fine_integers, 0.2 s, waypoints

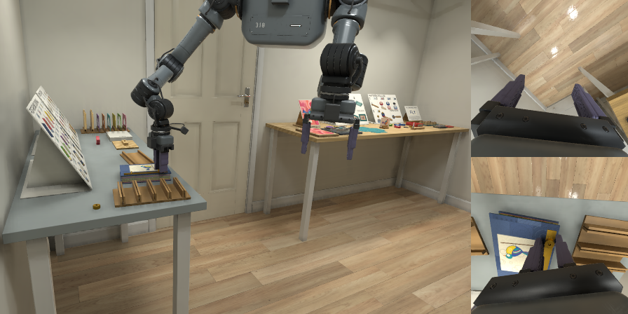R 385 -325 48, 0 -1 -100, 50 87 -1, 26. L 565 234 227, 0 0 -100, 0 100 0, 94. Base. Camera 1318 238 397, -92 -28 -27, -31 95 6
38453,-32512,4838,-8042,-30349,94,2613,56514,23401,22690,2,31416,-1,9400,0,0,0

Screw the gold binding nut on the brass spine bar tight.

38528,-32511,4844,-1008,-31370,39,2613,56503,23413,22688,4,31416,1,9400,-2,11,-4
